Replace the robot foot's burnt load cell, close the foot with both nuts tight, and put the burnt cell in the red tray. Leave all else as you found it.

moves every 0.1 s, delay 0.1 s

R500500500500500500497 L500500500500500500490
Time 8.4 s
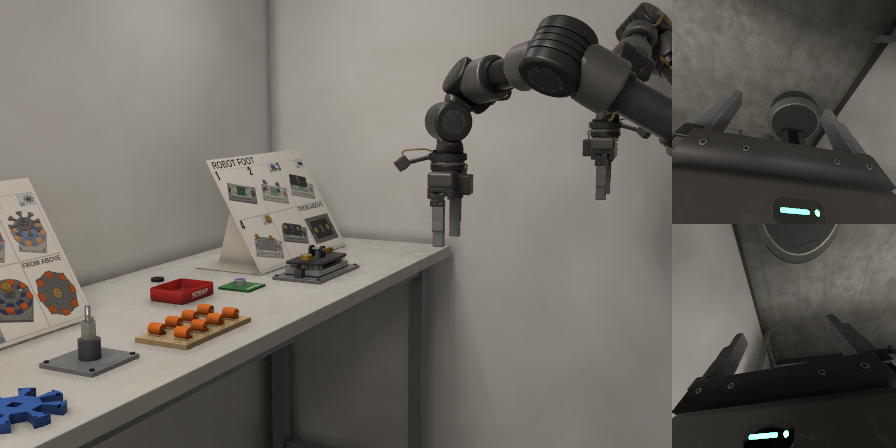C509 R647561720500600500463500407110e683469769 L552572644500600500537500593110e589490594

R498501499500506500500 L505501498500506500500
R495502498500514500490 L513503494500514500468
R491503495500526500500 L523504489500526500500
R488504493500537500493e488500491 L532506484500538500470
R486505491500544500500e486499489 L538508481500545500500
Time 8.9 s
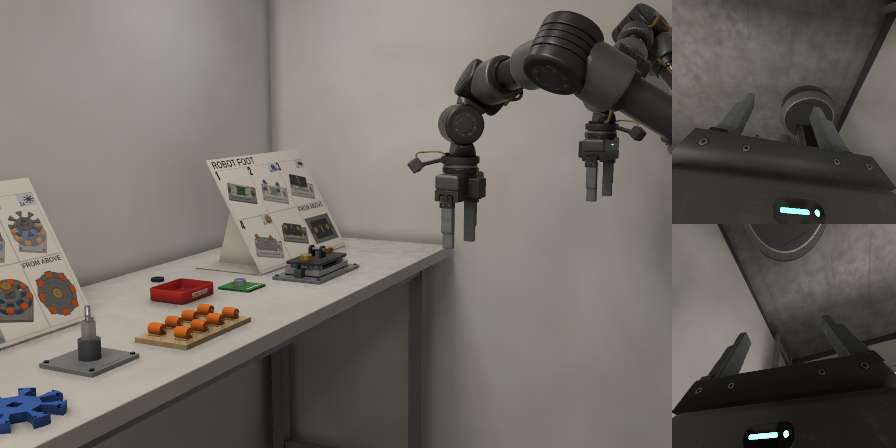C509 R644562719500600500439500421093e680470768 L559573641500600500562500579071e589489590

R484505491500548500494e484501489 L541508480500548500478
R484505492500549500500e483503490 L542508480500549499500
R484506492500548500493e484503490 L541508481500548499500
R484506492500548501500 L541508481500547499500
R484506492500548501493 L541509481500547499500e508496482
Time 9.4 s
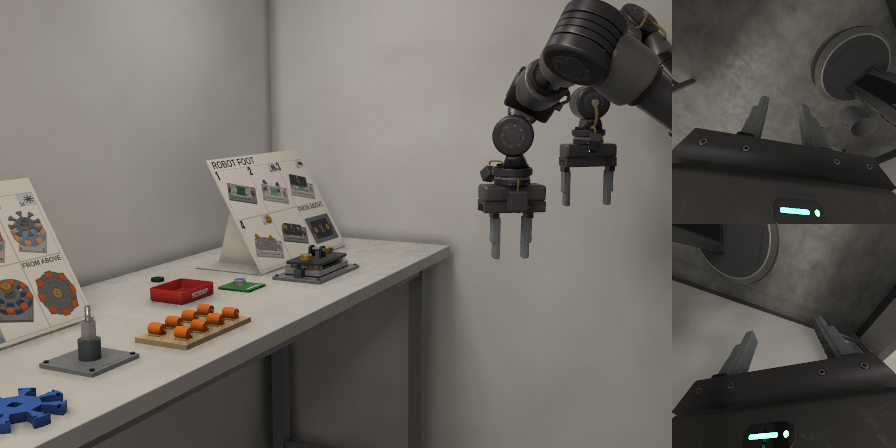C509 R636565714501600500400501498080e672470762 L581578631499600500600501501041e593485575

R484505492500548500500 L534507483500540500500
R484506492500548500493 L525505488499529500500
R484506492500548500500e485505490 L515503493499518499500
R483506492500549500493
R483505492500548501500
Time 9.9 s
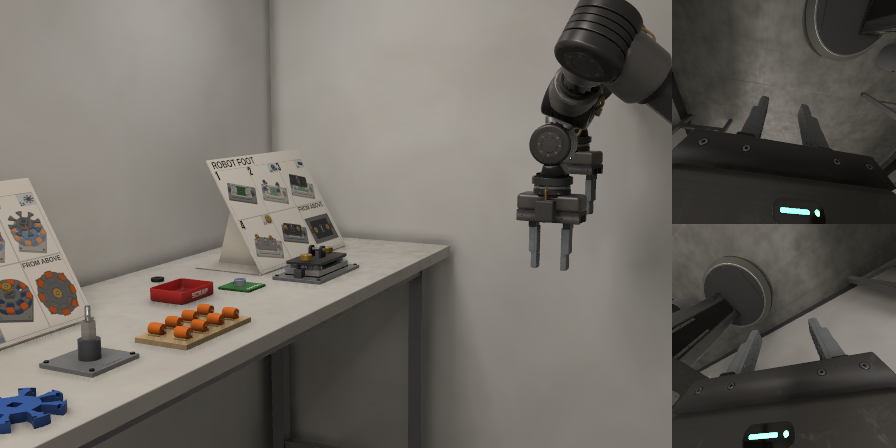C509 R627568710501600500436501577059e663474757 L595581624500600500585500448041e596484568

R484506491500548501493
R484506492500548500500e486508490
R485506492500548500493e486507490
R484505492500548500500e486509491
R484505491500548500497e485510491
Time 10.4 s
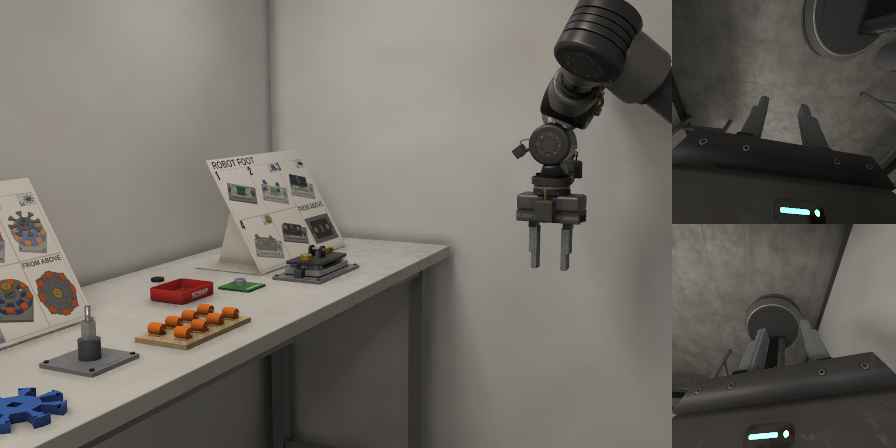C509 R618571705500600500520500598045e655478752 L595581624500600500585500448041e596484568

R484506492500549500500e486511491
R484506492500549500500
R484506492500548500500
R484506492500548500500
R484506492501548500500
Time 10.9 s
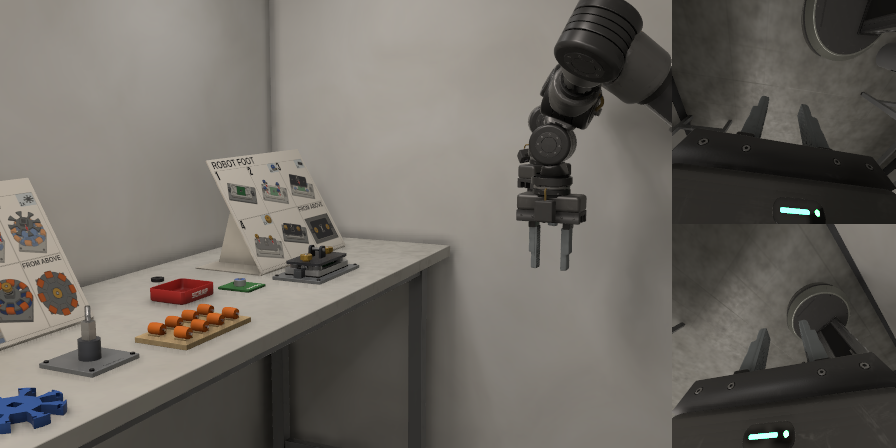C509 R609575700500600500589500545042e647484748 L595581624500600500585500448041e596484568

R484505491501548501500e487511489
R484505492500548501500e489510490
R484506492500548500500
R484506492500548500500e490509487
R484506492500547500500e492505485
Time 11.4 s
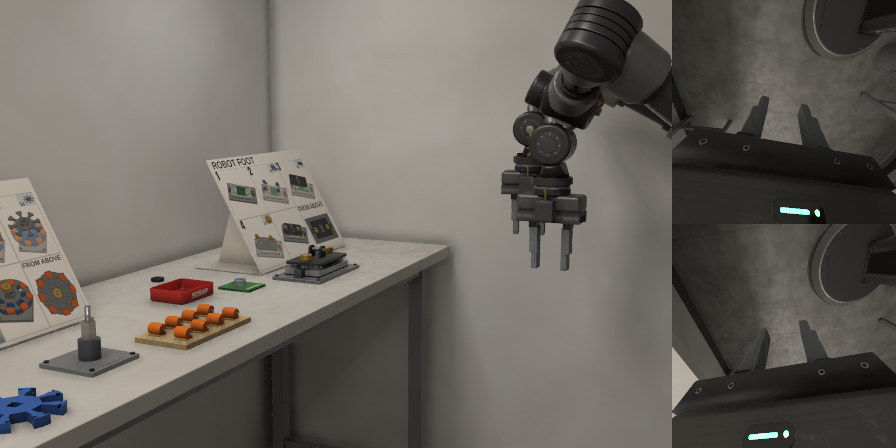C509 R601578696500600500590500457042e640491742 L595581624500600500585500448041e596484568

R484505491500548500500e491508487
R485506492500548500500e492507487
R487505494500539501500e495503487
R490503495500529501500e496504491
R494501497500518500500e496504495
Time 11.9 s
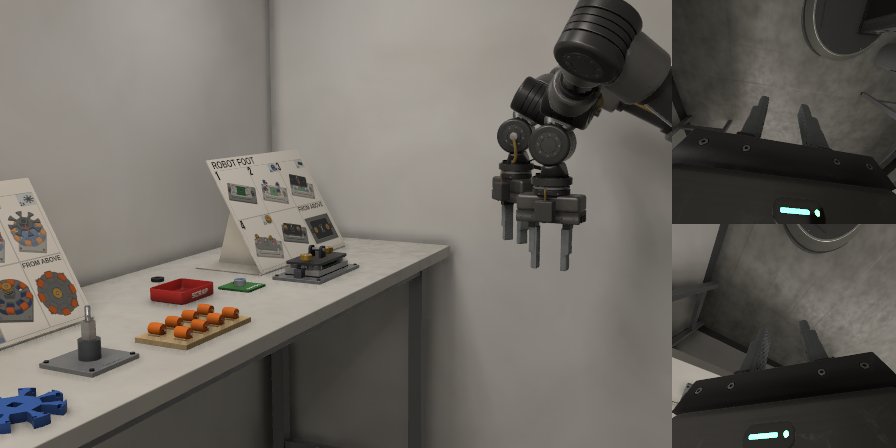C509 R593581692500600500532500405042e636494734 L595581624500600500585500448041e596484568

R498501499500507500500
hold
hold
hold
B503500504
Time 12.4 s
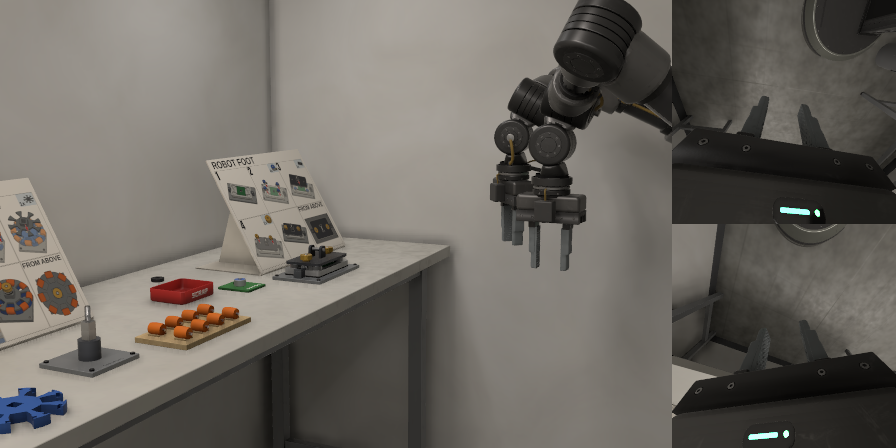C509 R592581691500600500521500402042e635495733 L595581624500600500585500448041e596484568

B509500513
B518500526
L498501499 B527501538
R497501499 B535502549
B541502558
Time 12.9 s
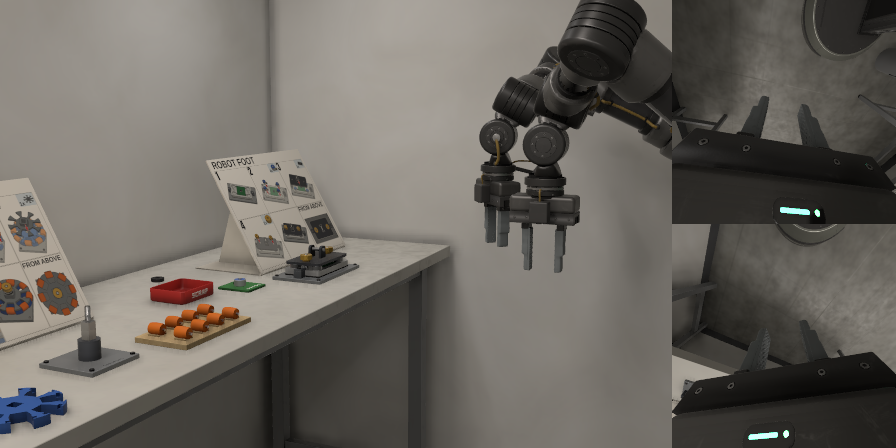C509 R580581683500600500530500405042e622495730 L589580617500600500590500456041e595484563

R499500498 B546503565
L500500499 B550503571
B552504573
B553504574
B553504573
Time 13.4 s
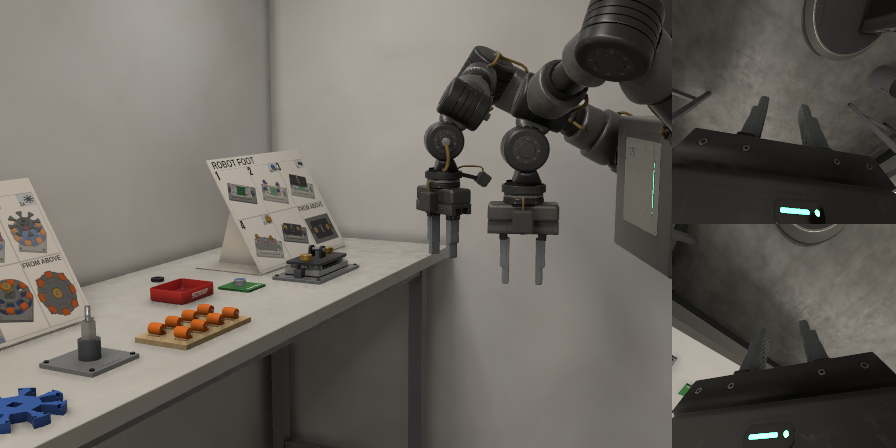C509 R549581654500600500554500416042e580495711 L576581592500600500598500481041e596484542

B549503568
L501500500 B544503562
L503499501500500501500 B540502556
B533502546
L500500501 B524501534
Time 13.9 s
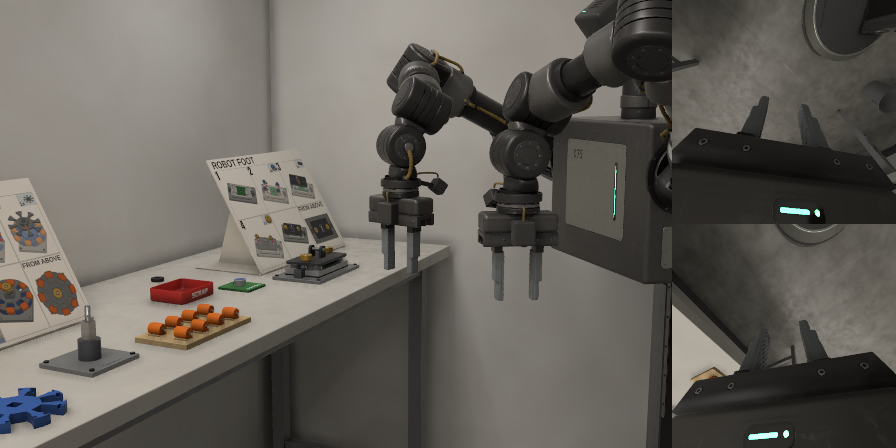C509 R528581621500600500573500431042e542495682 L569581567500600500600500505041e601484523

R501499502 B516501521
B507501509
R501499503 L501498503 B503501498
L501498502 B504500489
B508500480
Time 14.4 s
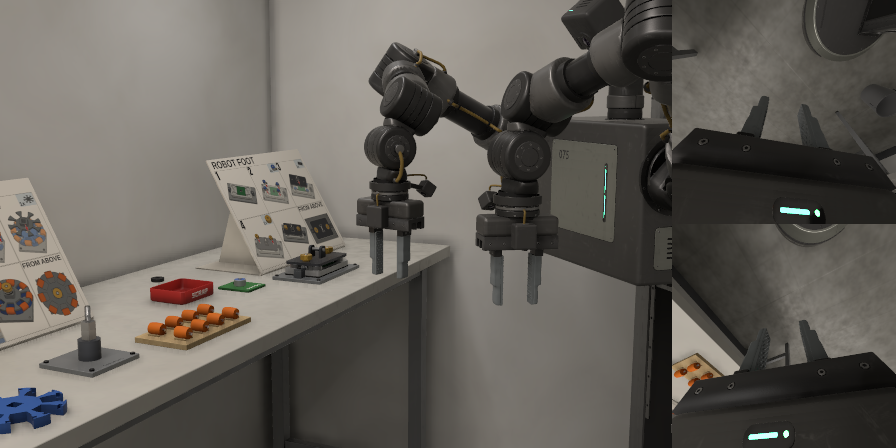C509 R524581614500600500576500435042e533495673 L567580563500600500600500510041e602484518

R498501500 B513500470
R498501501 L497501500 B517500461
B520500451
R499500502 L499500502 B523499444
B526499437
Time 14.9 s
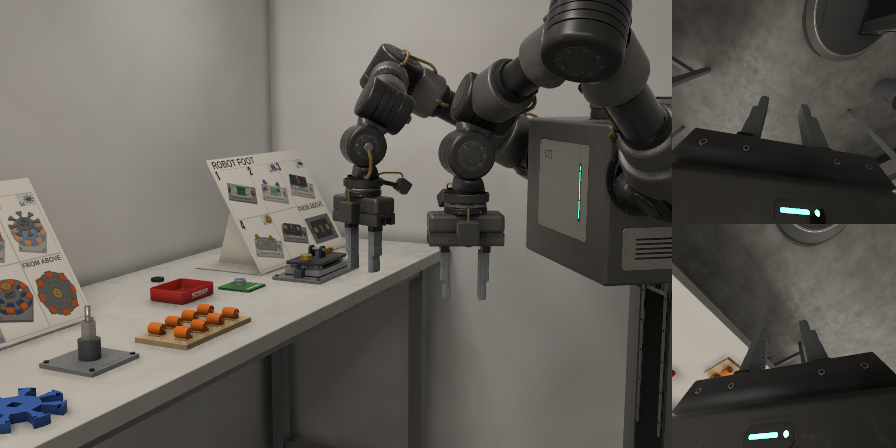C509 R511581629500600500566500425042e529495685 L547581572500600500600500496041e579484522

R499500502500501500500 L499500502 B528499432
L499500501500501500500 B531498425
B533498420
B533497419
B534497416
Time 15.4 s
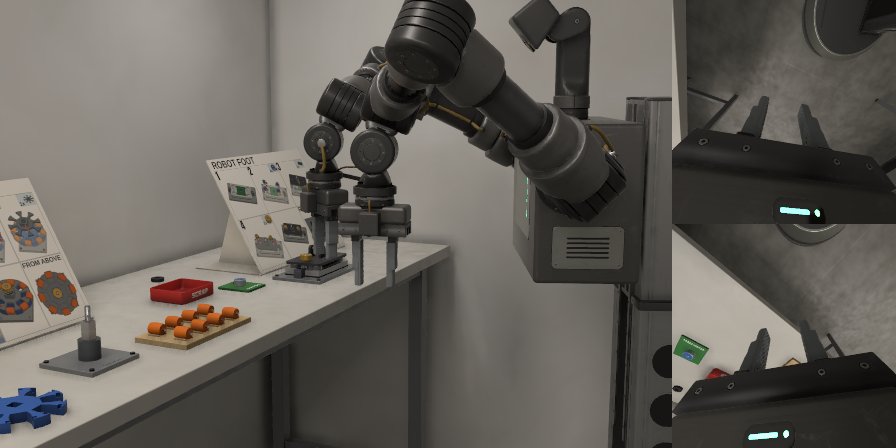C509 R494581663500600500544500410042e526495711 L513581598500600500595500469041e533484541

B535497415
B535497417
B535497418
B534497421
B532497426
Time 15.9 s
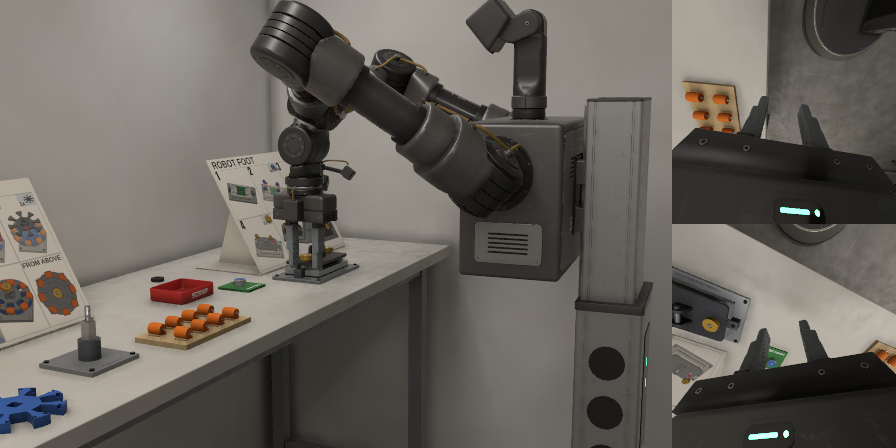C509 R486581706500600500514500401042e532495742 L485581639500600500581500441041e486484579

B530497430
B528498436
B525498443
R500500499 B522498449
B519498456
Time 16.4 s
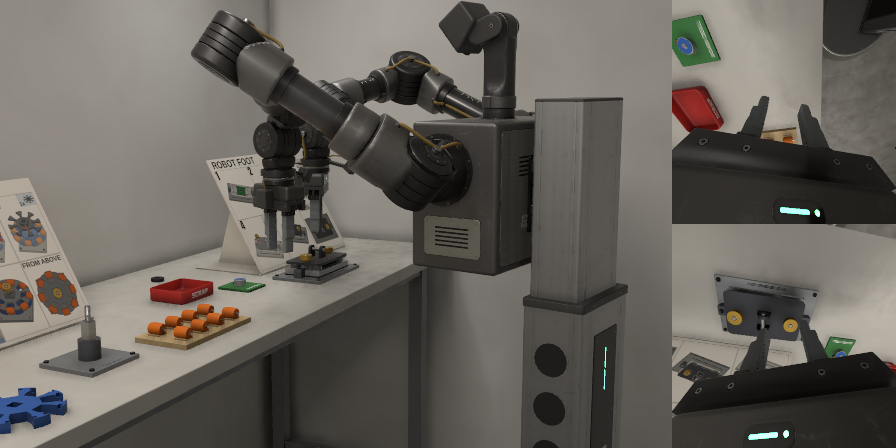C509 R490581742500600500489500401042e543495766 L472581677500600500564500423041e457484620

L501499499 B516499465
B512499474
R500499498 B508499482
R499499497 L500500497500499500500 B504499491
hold
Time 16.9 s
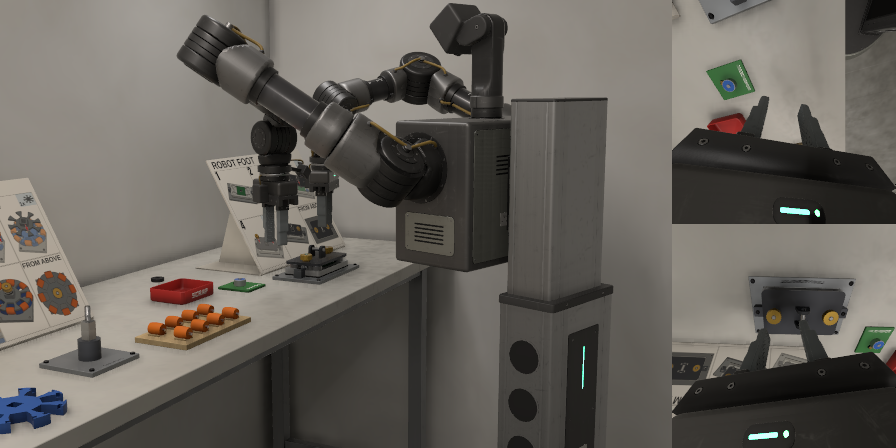C509 R494581756500600500478500402042e551495776 L469581694500600500555500417041e447484642

hold
hold
hold
R500501502 B500500500
R502508505500501500500
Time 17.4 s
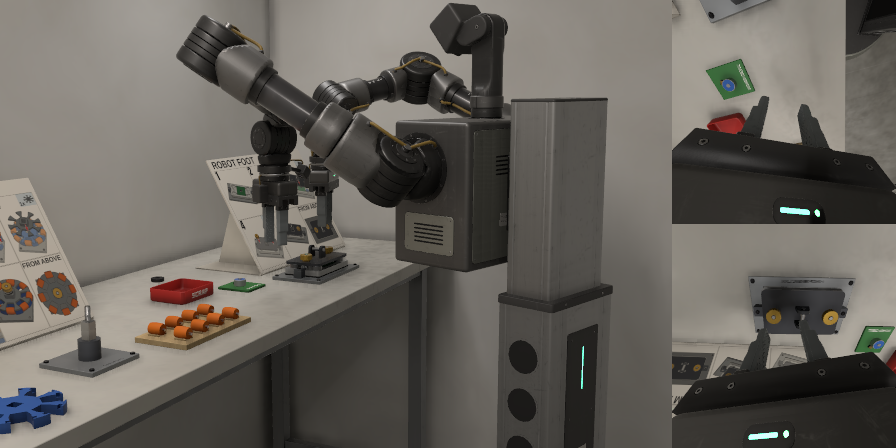C509 R494581756500600500478500402042e551495776 L469581694500600500556500417041e447484642

R503517510500502500500
R503527511499503500500
R503534510500504500500
R502530506
R500523501500501501500
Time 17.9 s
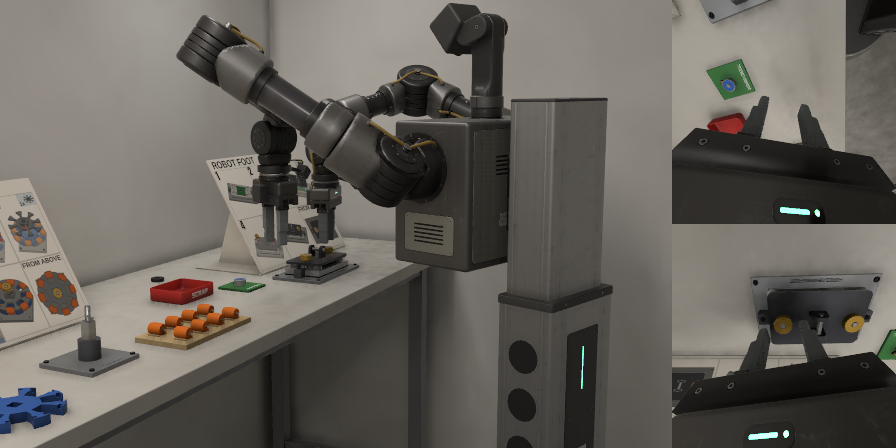C509 R495593761500600500473500404042e550503781 L469581694500600500556500417041e447484642

R500513499
R501506500500500500500
hold
hold
R500500500500500500460
R500499499500500500460
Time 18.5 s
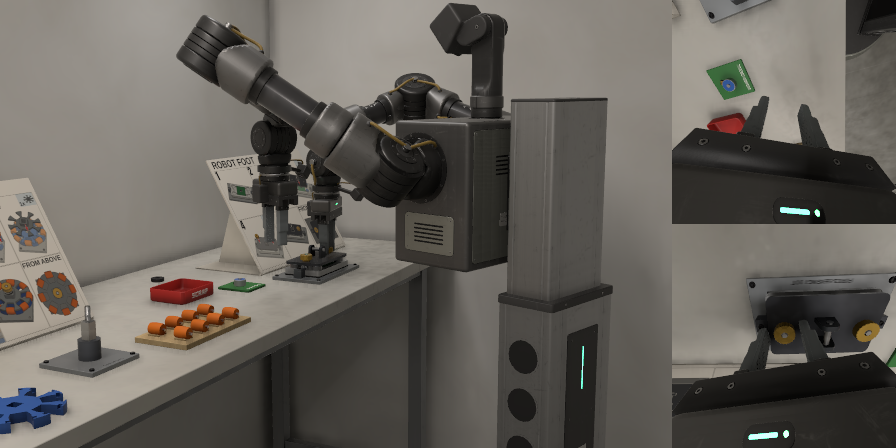C509 R495598761500600500473500404042e549508782 L469581694500600500556500417041e447484642

R500499500500500500460
R500500500500500500464
hold
hold
R500500500500496500500 L500500500500503500500
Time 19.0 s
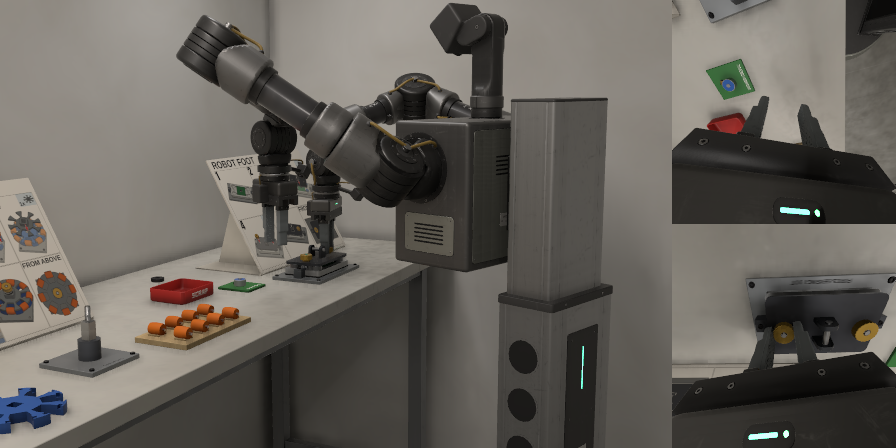C509 R495598761500600500473500404026e549508782 L469581694500600500556500417041e447484642

R500500500500478500500e500492496 L500500500500521500500
R500500500500457500500 L500500500500540500500
R500500500500447500500 L500500500500549500500
R500500500500445500500e500487492 L500500500500550500500e501500500
R500500500500445501500 L500500500500551500500
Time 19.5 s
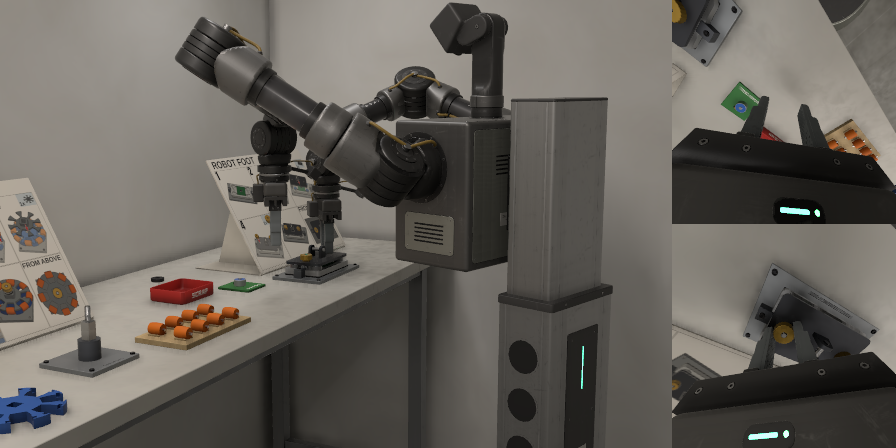C509 R495598761500600500535500406026e549504780 L469581694500600500500500400041e446485642

R500500501500446501500 L500500500500550500500
R500500501501446500500e499487489 L500500500500550500500e500500500
R500500501501445500500 L500500501500551500500
R500500501501445500500 L500500500500551500500
R500500501500445501500e500494495 L500500500500551500500e500500499
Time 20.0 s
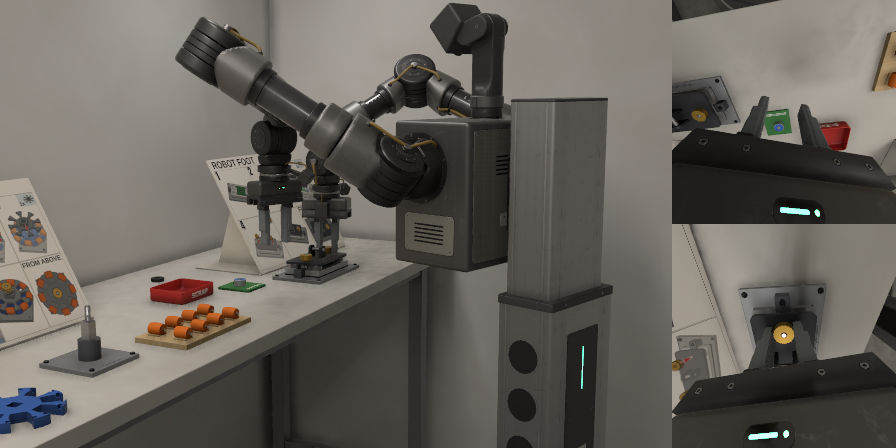C509 R495598761500600500598500481026e549497775 L469581694500600500419500441041e446485642

R500500501500446501500e501498500 L500500501500551500500
R500500501500446501500e500499500 L500499501500550500500
R500500501500446501500e500501501 L500499501500550500500
R500500501500445501500e501499500 L500500500500551500500
R500500501500445501500e501500501 L500500500500551500500
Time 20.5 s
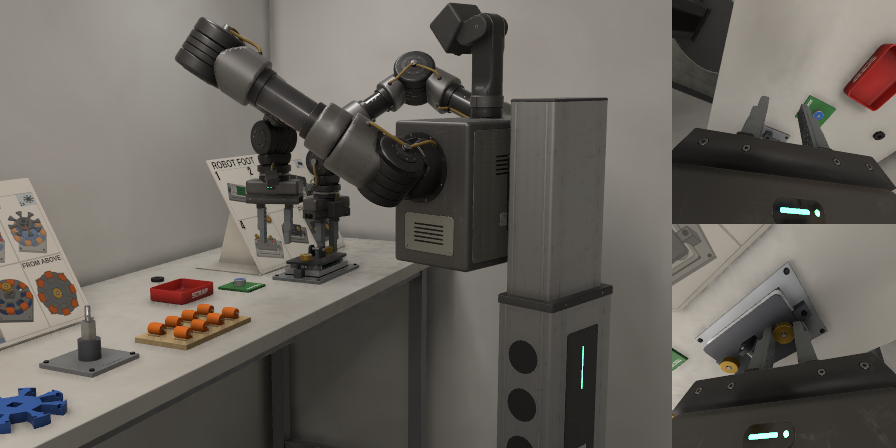C509 R495598761500600500568500573026e549496774 L469581694500600500405500531041e446485642

R500500501500445501500e501501502 L501500500500550500500
R500500500500446501500e501500501 L501500500500550500500
R500500500500445501500e501501502 L500500500500551500500
R500500500500445501500 L500500500499551500500
R500500500500446500500e500499500 L500500500499550500500
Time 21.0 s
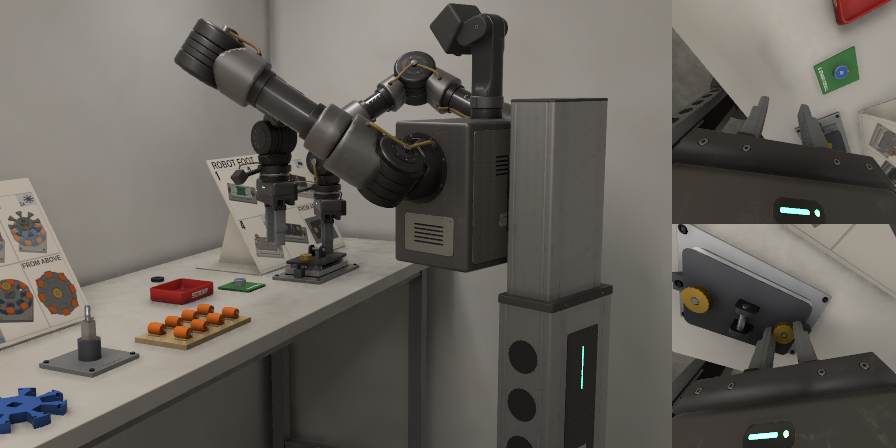C509 R495598761500600500472500596026e549496774 L469581694500600500470500595041e446486642

R500500500500446500500e500502502 L500500500500550500500
R500500500500445500500e500500500 L500500500500548500500
R500500500500445500500e500501500 L500500500500530500500
R500500500500444500500e500500500 L500500500500511500500
R500500500500445500500e500500500
